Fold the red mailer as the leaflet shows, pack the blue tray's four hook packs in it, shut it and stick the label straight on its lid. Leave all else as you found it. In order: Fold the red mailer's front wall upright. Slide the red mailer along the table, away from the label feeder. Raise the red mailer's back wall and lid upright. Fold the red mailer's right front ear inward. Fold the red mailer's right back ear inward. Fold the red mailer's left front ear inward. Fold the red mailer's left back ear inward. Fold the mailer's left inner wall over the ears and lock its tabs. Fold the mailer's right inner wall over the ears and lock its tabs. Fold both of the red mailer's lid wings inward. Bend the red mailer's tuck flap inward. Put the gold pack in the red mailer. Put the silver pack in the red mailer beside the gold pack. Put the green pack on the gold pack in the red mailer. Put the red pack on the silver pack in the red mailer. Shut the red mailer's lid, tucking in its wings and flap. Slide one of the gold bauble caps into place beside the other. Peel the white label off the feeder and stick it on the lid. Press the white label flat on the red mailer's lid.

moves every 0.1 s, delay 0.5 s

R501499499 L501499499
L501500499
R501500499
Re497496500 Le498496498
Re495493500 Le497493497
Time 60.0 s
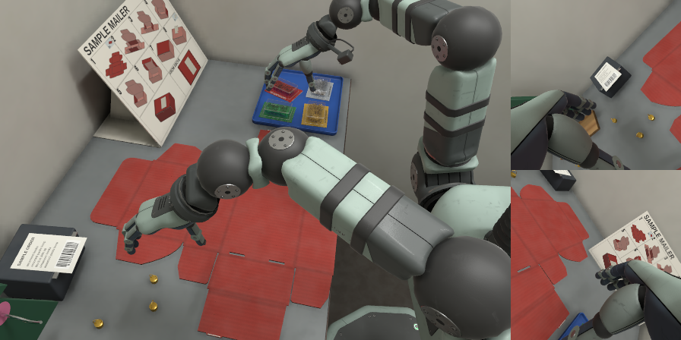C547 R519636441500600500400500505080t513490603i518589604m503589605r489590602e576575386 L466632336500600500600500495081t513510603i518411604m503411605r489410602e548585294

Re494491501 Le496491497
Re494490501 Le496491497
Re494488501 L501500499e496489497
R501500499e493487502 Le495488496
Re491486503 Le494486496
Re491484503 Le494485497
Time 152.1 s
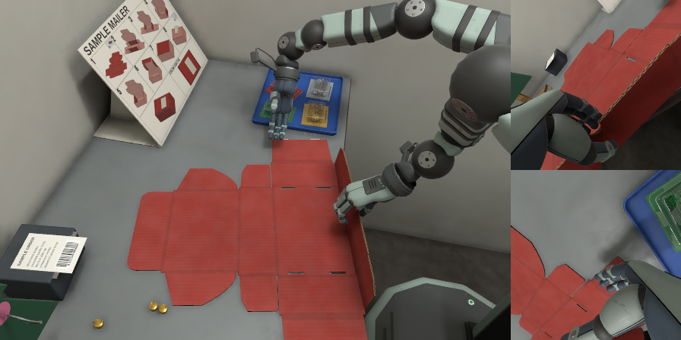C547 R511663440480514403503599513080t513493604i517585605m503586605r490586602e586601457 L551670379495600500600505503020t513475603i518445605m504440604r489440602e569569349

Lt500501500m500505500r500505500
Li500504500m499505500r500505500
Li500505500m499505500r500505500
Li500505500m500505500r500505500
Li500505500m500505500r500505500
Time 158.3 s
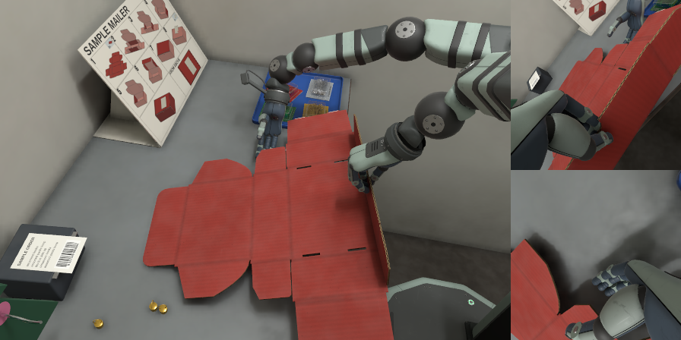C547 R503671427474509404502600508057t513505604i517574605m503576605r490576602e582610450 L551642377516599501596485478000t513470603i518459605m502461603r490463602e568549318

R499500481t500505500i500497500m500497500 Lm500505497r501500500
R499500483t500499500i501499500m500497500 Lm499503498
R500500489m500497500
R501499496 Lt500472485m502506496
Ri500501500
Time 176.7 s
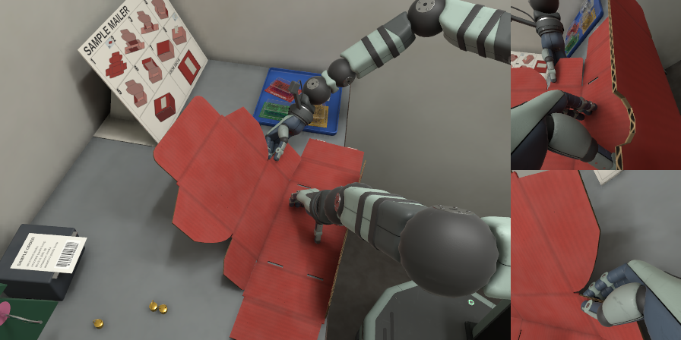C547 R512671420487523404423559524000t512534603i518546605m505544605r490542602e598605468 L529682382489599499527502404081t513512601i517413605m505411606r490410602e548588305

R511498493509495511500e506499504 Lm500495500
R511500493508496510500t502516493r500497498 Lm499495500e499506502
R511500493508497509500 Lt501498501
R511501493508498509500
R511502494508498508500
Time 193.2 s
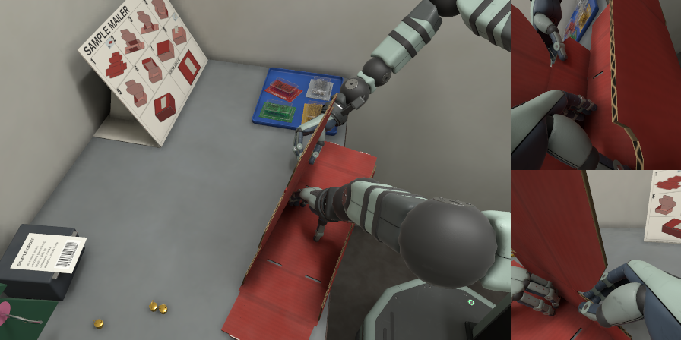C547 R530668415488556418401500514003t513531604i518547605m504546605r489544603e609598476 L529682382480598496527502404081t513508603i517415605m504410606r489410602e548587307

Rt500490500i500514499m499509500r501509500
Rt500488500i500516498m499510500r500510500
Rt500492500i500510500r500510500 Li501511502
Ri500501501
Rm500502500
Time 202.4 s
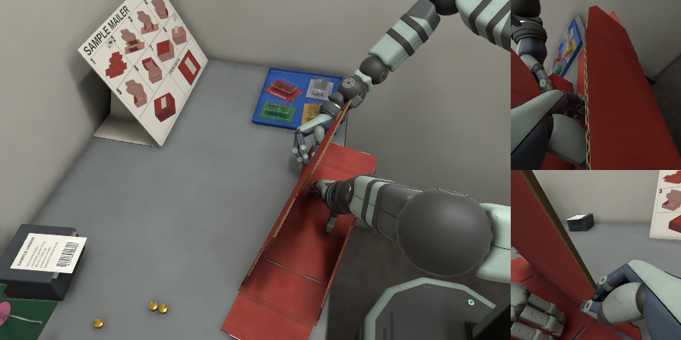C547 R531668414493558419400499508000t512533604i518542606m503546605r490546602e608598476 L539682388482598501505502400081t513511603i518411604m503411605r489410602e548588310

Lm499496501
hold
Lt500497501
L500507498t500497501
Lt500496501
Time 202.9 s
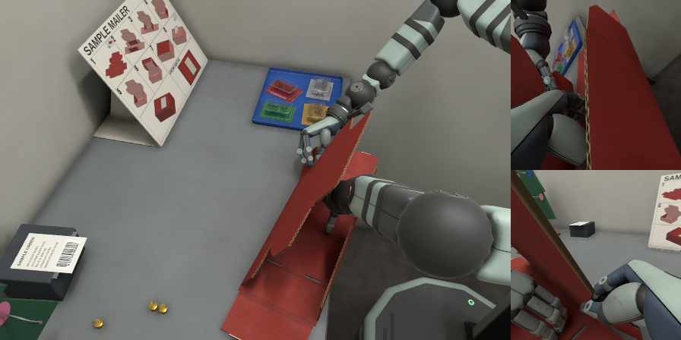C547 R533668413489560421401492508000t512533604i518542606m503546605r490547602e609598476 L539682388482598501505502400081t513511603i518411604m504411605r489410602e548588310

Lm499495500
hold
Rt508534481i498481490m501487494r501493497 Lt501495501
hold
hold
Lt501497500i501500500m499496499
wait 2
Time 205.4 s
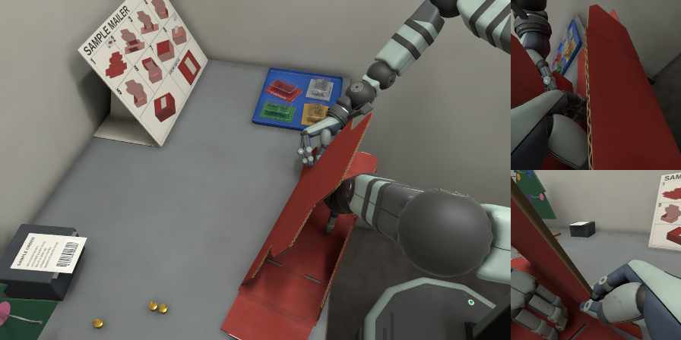C547 R533669413489560420401493508000t513533604i518543606m507546605r489548602e609598476 L539682388482598501505501400081t513510603i517413604m503410605r489410602e548588310

Li500509502
Li500509502
Li500509502m501501500
Rm497488493 Li500510502
hold
Li500511502
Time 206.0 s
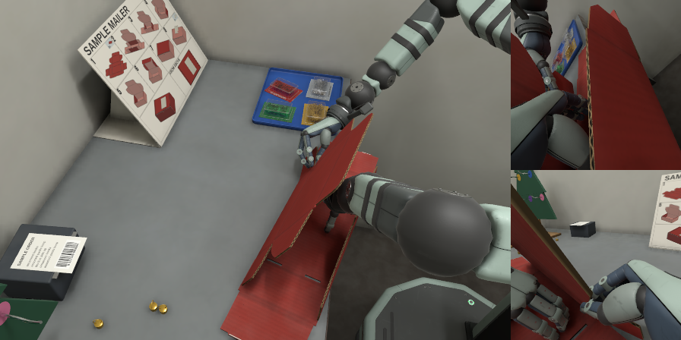C547 R533669413489559420401493508000t513533604i518543606m504547606r490548602e609598476 L538682389482598501505502400081t513509603i517414605m503411606r489410602e548588310

hold
hold
R504503497
Rt509533481m496487493
Lm500499500
hold
hold
Rm496486492
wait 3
Rt510534481m498486492 Lt502497500m499499499
hold
Lt502497501
hold
Lm500500501
hold
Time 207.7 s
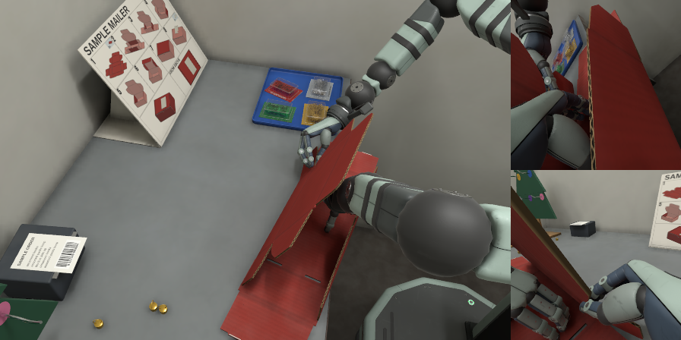C547 R533669413489559420401493508000t513533604i518543606m506546605r490548602e609598476 L539682389483598501505502400081t513509603i517415605m504411606r489410602e548588310

Lt502497500
L500507495498499500500
hold
Lt502497501
hold
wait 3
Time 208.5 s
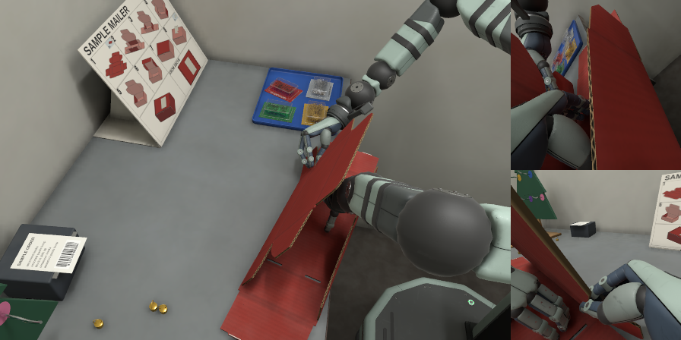C547 R533668413489559420401493508000t513533605i518542606m503547606r490548602e609598476 L539682389483598501505502400081t513509603i518415605m503410606r489410602e548588310

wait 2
R500502500498501493500 Li499510502
R496500502496504490500t510529485i498485493m501488494
R494499503495505489500t510525487i498487494m501489494r500494497
R494499504495506490500t510523489i498489495
R494499503497508493500t509520491r500496498
R493498503498510496500t507519492i497489496m499490495
R493499503499511497500t506518493i501490496m499491496r501498499
R494499503499511498500t505517493m500493496r500499500
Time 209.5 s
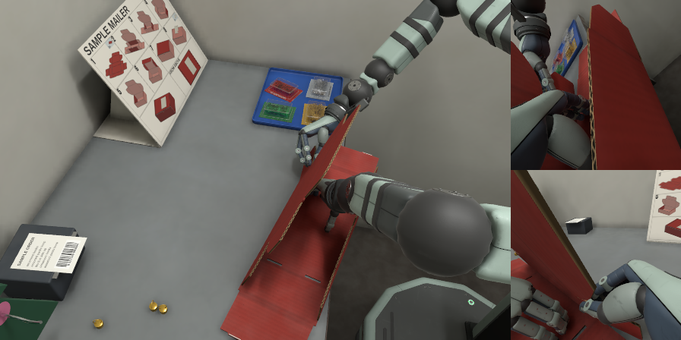C547 R531668414491556418401503513000t514533605i519543606m504546605r490547601e609597476 L539682389483598501505502400081t513508603i518415605m503410606r489410602e548588310

R496499502499507499500m501495497r500503502
Rt504516494m501496498
Rt503516494m500495498r500502501
hold
hold
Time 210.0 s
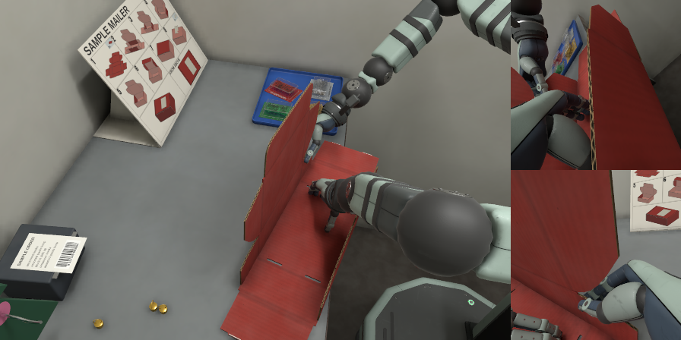C547 R528668416480553418405511530000t516533605i518544606m503543604r490544600e609597476 L539682389483598501505502400081t513508603i517415605m503410606r489410602e548588310

hold
Rt502515494
Li500510502
L500502495
L500493495
L501491491498501499500t500501500
Rt501515494i498491497m501496498 L503494484499503497500t499504500i500501500
L504500478500504496500t498504500i500490498
L504501476500505495500i500487498
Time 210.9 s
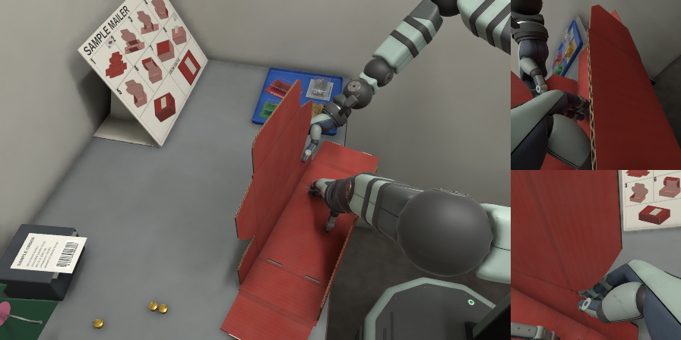C547 R527668417479553418406511532000t515533605i519544606m503543605r490546601e609597476 L539682389483598501505502400081t513508603i517415605m503410606r489410602e548587310

Rt500514494i499490496 L504502475500505495500i500489498
L504502476500505496500
L503502482500504497500
L502501492
Rt499515495
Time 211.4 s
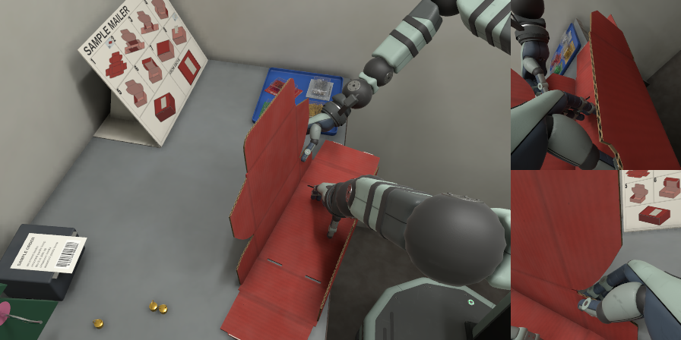C547 R527667417479553418406511532000t516533605i517544606m504543605r490546601e609597476 L539680381487599500501500400081t513510603i517419606m503410606r489410602e549585303

hold
hold
hold
hold
L501500498
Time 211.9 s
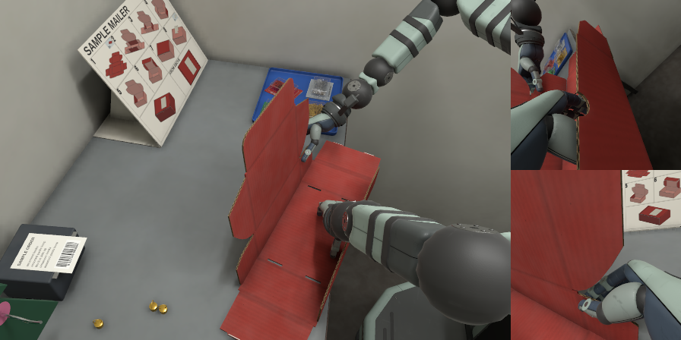C547 R527668417479553418406511532000t515533604i517544606m504543605r490546601e609597476 L541681373493600500494500400081t513510603i517411604m503410606r489410602e549585297

hold
L501500499
Rt498514494
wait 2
R498500498501497500500 L503499500500497500500
R495500498501495500500 L505499501500495500500
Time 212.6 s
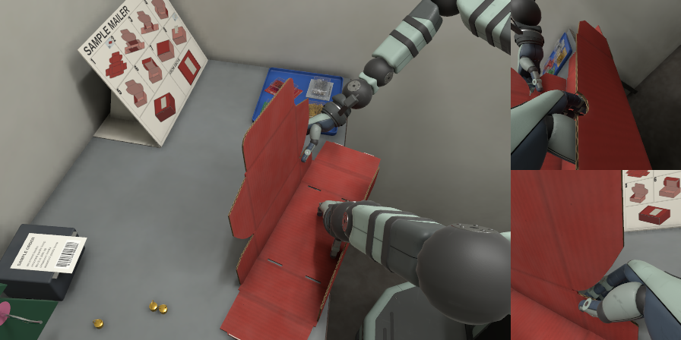C547 R527668417479553418406511532000t515533605i517544606m504543605r490546601e609597476 L541681373493600500494500400081t513510603i517411604m503410606r489410602e549585297

R493499498500494500500 L505499502501494500500
R493498498500494500500 L505499502501494500500
R493498498500493500500 L505499502500493500500
R493498498500493500500 L504499502500493500500e499503502
R493499498500494500500 L504500502500494500500
R493499499500494500500 L504500502500494500500
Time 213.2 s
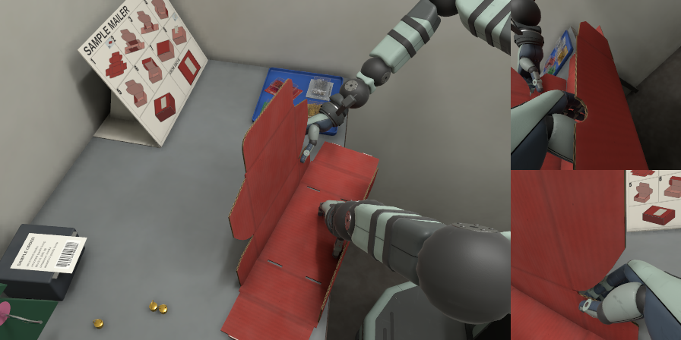C547 R525668416483553417404511527000t514533605i517544606m504543605r490546601e606597474 L542681373493600500499500400081t513510603i517411604m503410606r489410602e549585297

R493499499500494500500 L505499502500494500500
R494498499500495500500 L505499502500495500500
R497498499500497500500t497514494 L503499501500497501500
hold
hold
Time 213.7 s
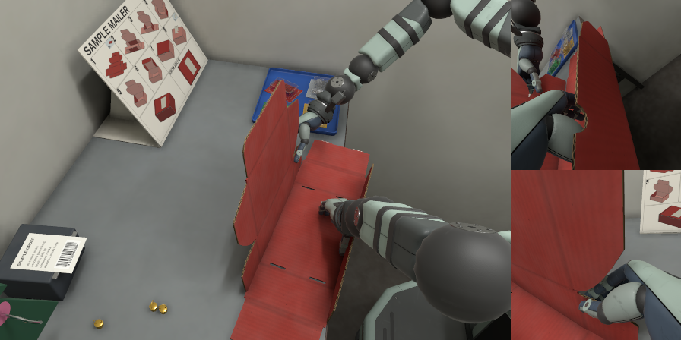C547 R521668416493553416402511515000t514533605i517544606m504543605r490546601e602597471 L544681375493600499511500401081t513510603i517411604m503410606r489410602e549585298

hold
hold
hold
R501499500
hold
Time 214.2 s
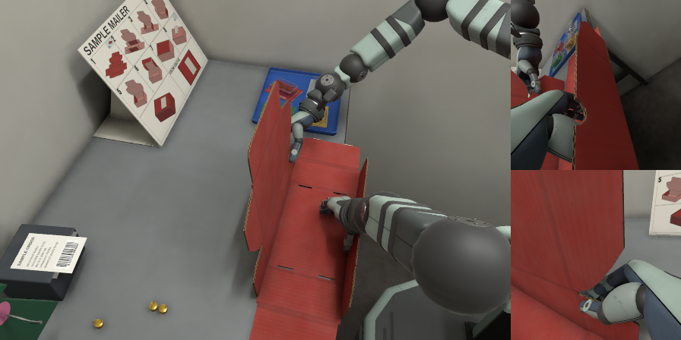C547 R519667416498553415401511509000t513533604i517544606m504543605r490546601e600598470 L545681376493600499517500402081t512510603i517411604m503410606r489410602e549585299

hold
hold
L503500499
L505500498
L506500498
L506499498
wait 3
R503500499500500501500t499507497i500495498m500498499 L492499499500501500500
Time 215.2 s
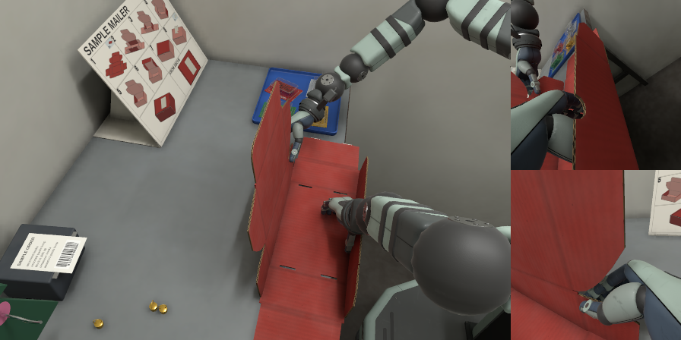C547 R519667416498553415401511509000t513533604i517544606m504543605r490546601e600598470 L547681375493600499517500402081t512510603i517411604m503410606r489410602e549585299

R506501499501501502500t500499500i500499500m500499500 L482498499500503501500
R507501500501502502500i500501500m500501500r500501500 L478497499500503502500
R507499500500503503500 L478497499500503502500
R507500499500502503500 L478496499500504501500
R507500499501502502500t500502500 L479497499500504501500
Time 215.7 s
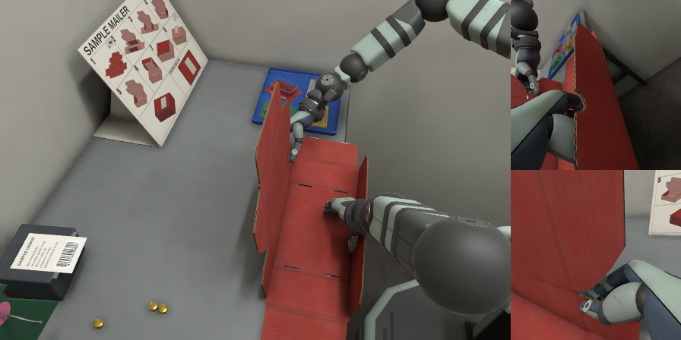C547 R519667416498553415401511509000t513533604i517544606m504544605r490546601e600598470 L546681375493600499517500401081t512510603i517411604m503410606r489410602e549585299

R507501499501502502500t500499499i500505499m500503500r500503500 L488502500e499507501
R507501499501502502500t499501499i500504499m500501500r500501500 L498508501
R507501499500502502500t499497499i499509499m500504500r500504500 L502509500
R506499499500502502500t499493500i500511498m500507500r500507501 L502508500500500501500
Rt500490500i500510500m500511500r500510501 L502508499
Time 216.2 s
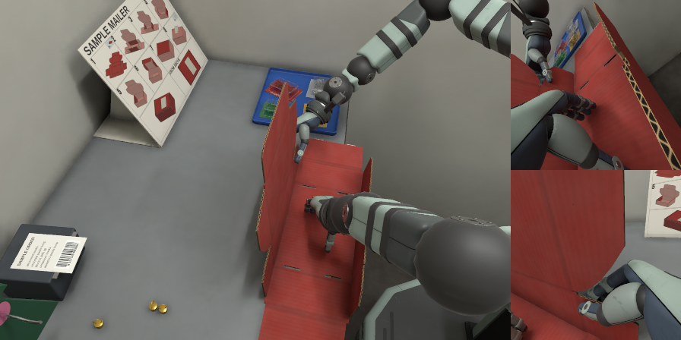C547 R522668416492554416401506513001t513530605i517544606m504545605r490547601e603598472 L533679375490600499510500401081t512510603i517411604m503410606r489410602e549584299

Rt500489500i501509500m500513500r500511501 Lm501499500
Rt500488500i501509501m500513500r500511500
R500500500t500491500i501508500r500510500
Ri501505500
Rr500502500 Lm501498501
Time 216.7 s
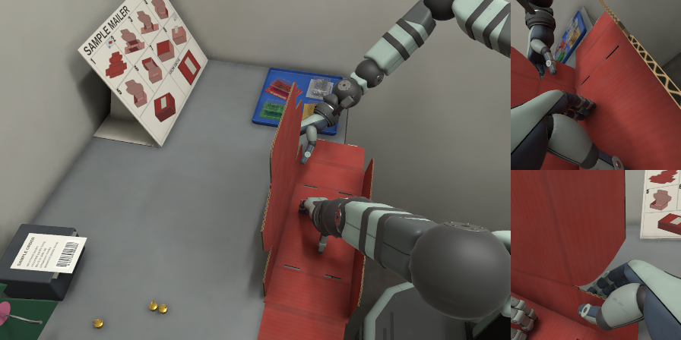C547 R525668416487554417401503517016t512525604i516555604m504552605r490554602e606599474 L533682376489599501510502400081t512511603i517411604m502411605r489410602e549587299

R503501504500502501500t500498500i500501500m500501500r500501500 Lt501499500m502498501
R508503512501504502500i500502500m500502500 Lm502497501
R512505518501505502500t500498500m500503500r500501500
R513504519500505502500
R516504512500504501500
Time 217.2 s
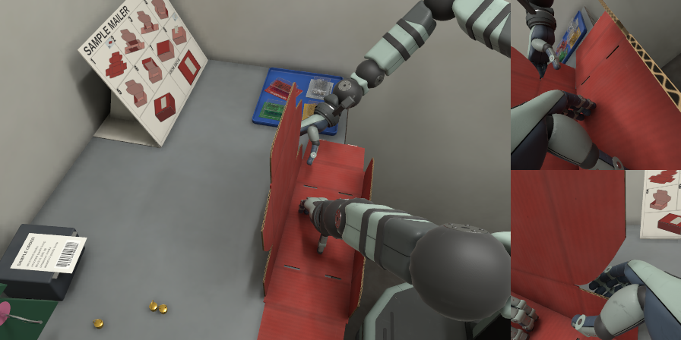C547 R525669416488554417401503517039t512514604i518565605m504565605r490567602e605599474 L533682376489599501510502401081t512511603i517411604m503412605r489410602e549587299

R519503502 Lm501497501
R520501494
R519500490 Lt500498501m501496501
R516500487
R514500484 Lt500498500
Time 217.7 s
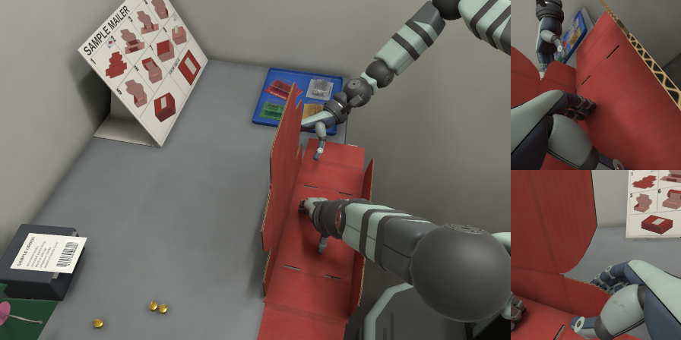C547 R531671423479554419403500525043t512512604i518567605m504568605r490568602e613600478 L532682376489599501510502401081t513511603i517411604m503411605r489410602e549588299

R512500481i500497501m500498501
R510500478i500495501 Lm499495500
R507501476i500494501m500495501 Lt500499500
R505502476i500493500 Lt500501501m498494500
R503502477i500492500m500493499r500497500 Lm498494500
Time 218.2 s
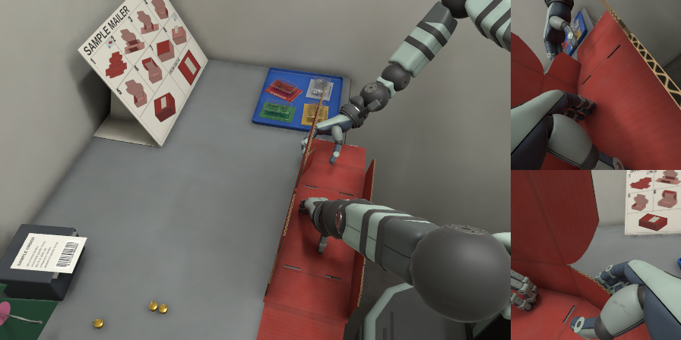C547 R540671419478554419403499526046t512512604i517571605m504570605r490569602e618601480 L533682376489599502510503401081t513511603i517411604m505412606r489410602e549587298

R501502477i500492500m500492499 Lt500501500m497493500
R501501486i501491500m500492499r500496500
R505502501m500491499r500496500 Lm496493500
R508502513i501490499m501491499r500495500
R508501522i500491499m501492499r500498500 Lm496497500
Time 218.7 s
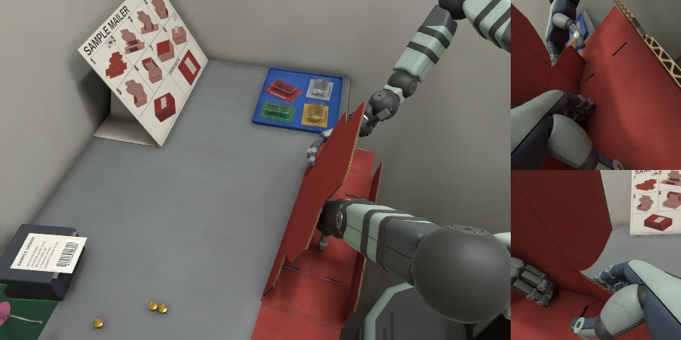C547 R542671411477555420404499527047t512511604i517571606m503572606r489570602e615601479 L533681376489599502509503400081t513510603i517411604m506412605r489410602e549588298

R511499522m501496499r500501500 Lr500500499
R516498518m500503500e526501508 Lt500497501m498502501
R518499514i500498500m500505501r500502500 Lt500497501m498503501
R519500512i500499500m500505501 Li501500500m498504501r500499500
R520500512i499498499 Lt500496501m499505501
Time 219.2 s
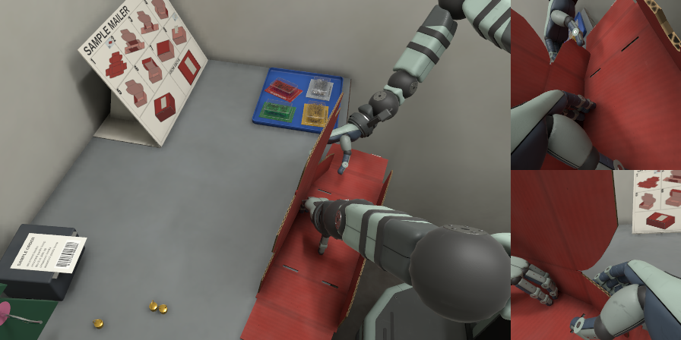C547 R543671414479554419403500525040t512511604i518564605m503563605r489566602e618601480 L533682376489599501509502400081t513512602i517411604m503405605r489410602e549588299

R521500512i499497499 Lt500495501m499506501
R521500508500498499500t500501500i499494499r500499500 Lm499507501
R520499500499495497500 Lt500493502m499508502
R518499496499493495500t500502500i500499500r500498500 Lm500509502
R518500494499492495500i500502501m500498500 Lt501493502m500509502
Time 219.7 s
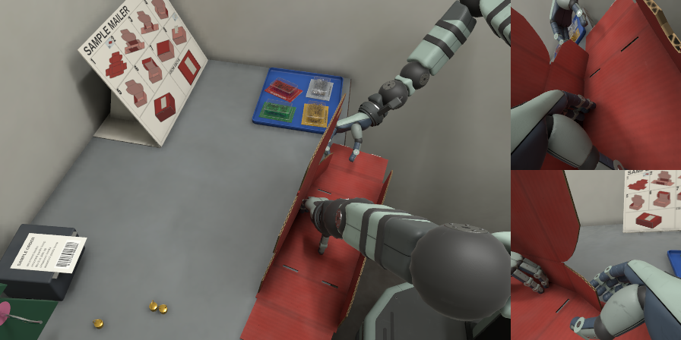C547 R552670423478554419403500525043t512511604i518569606m504567605r489568602e633601484 L533682376489599501509502400081t513512602i518411604m503405604r490410602e549588299

R514500495499494496500 Lm500510502
R507500498 Li500500499m500511502
R502500500500499499500 Lt500494501
Lt500495501i500501500m501511502
Lt500496500i500503501m501512502
